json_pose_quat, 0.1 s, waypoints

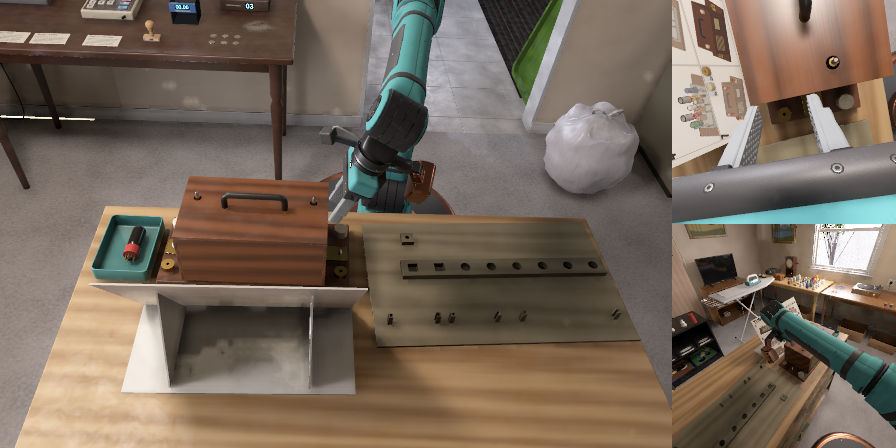R 576 -244 207, -5 -39 -92, -99 12 1, 45. Camera 1329 -367 954, -68 11 -72, 11 99 5
{"arm": {"position": [0.576, -0.244, 0.207], "rotation": [0.154, 0.650, -0.733, 0.132], "gripper": 0.045}}

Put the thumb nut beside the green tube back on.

{"arm": {"position": [0.594, -0.223, 0.099], "rotation": [0.172, 0.646, -0.728, 0.153], "gripper": 0.044}}
